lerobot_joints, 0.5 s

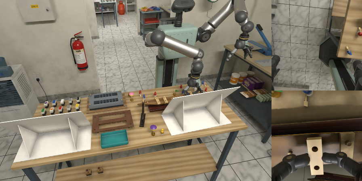R joints 114 13 -118 96 -66 20 84, 527 -51 74, 0 -2 -100, 3 100 -2, 18, tips 0 -20 128, 23 91 138, 0 16 130, -23 92 138. L joints -6 142 17 121 -61 45 -125, 418 344 266, 0 0 -100, 0 -100 0, 126, tips 0 76 145, 23 -102 129, 0 -74 147, -23 -102 129. Torso joints 678. Base. Camera 1442 -633 850, -80 15 -58, 20 98 -3
{"right_j1.pos": 114.2, "right_j2.pos": 12.6, "right_j3.pos": -118.2, "right_j4.pos": 96.5, "right_j5.pos": -66.3, "right_j6.pos": 20.4, "right_j7.pos": 83.6, "right_grip.pos": 14, "right_thumb_x.pos": 0.0, "right_thumb_y.pos": -19.9, "right_thumb_z.pos": 128.4, "right_index_x.pos": 23.0, "right_index_y.pos": 91.3, "right_index_z.pos": 138.5, "right_middle_x.pos": 0.0, "right_middle_y.pos": 15.6, "right_middle_z.pos": 130.3, "right_ring_x.pos": -23.0, "right_ring_y.pos": 92.3, "right_ring_z.pos": 137.7, "left_j1.pos": -6.3, "left_j2.pos": 141.8, "left_j3.pos": 17.3, "left_j4.pos": 121.1, "left_j5.pos": -61.4, "left_j6.pos": 45.1, "left_j7.pos": -125.4, "left_grip.pos": 100, "left_thumb_x.pos": 0.0, "left_thumb_y.pos": 75.5, "left_thumb_z.pos": 145.0, "left_index_x.pos": 23.0, "left_index_y.pos": -102.4, "left_index_z.pos": 129.2, "left_middle_x.pos": 0.0, "left_middle_y.pos": -74.1, "left_middle_z.pos": 146.5, "left_ring_x.pos": -23.0, "left_ring_y.pos": -102.4, "left_ring_z.pos": 129.2, "t1.pos": 678.5, "forward.pos": 0.0, "left.pos": 0.0, "turn_left.pos": 0.0}

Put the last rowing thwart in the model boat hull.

{"right_j1.pos": 113.2, "right_j2.pos": 15.2, "right_j3.pos": -117.7, "right_j4.pos": 98.0, "right_j5.pos": -64.2, "right_j6.pos": 18.7, "right_j7.pos": 83.4, "right_grip.pos": 2, "right_thumb_x.pos": 0.0, "right_thumb_y.pos": -16.8, "right_thumb_z.pos": 127.0, "right_index_x.pos": 23.0, "right_index_y.pos": 91.8, "right_index_z.pos": 138.1, "right_middle_x.pos": 0.0, "right_middle_y.pos": 11.1, "right_middle_z.pos": 128.5, "right_ring_x.pos": -23.0, "right_ring_y.pos": 92.6, "right_ring_z.pos": 137.6, "left_j1.pos": -6.3, "left_j2.pos": 141.8, "left_j3.pos": 17.3, "left_j4.pos": 121.1, "left_j5.pos": -61.4, "left_j6.pos": 45.1, "left_j7.pos": -125.4, "left_grip.pos": 100, "left_thumb_x.pos": 0.0, "left_thumb_y.pos": 75.7, "left_thumb_z.pos": 144.9, "left_index_x.pos": 23.0, "left_index_y.pos": -103.1, "left_index_z.pos": 128.7, "left_middle_x.pos": 0.0, "left_middle_y.pos": -74.1, "left_middle_z.pos": 146.5, "left_ring_x.pos": -23.0, "left_ring_y.pos": -103.1, "left_ring_z.pos": 128.7, "t1.pos": 678.5, "forward.pos": 0.0, "left.pos": -0.1, "turn_left.pos": 0.0}
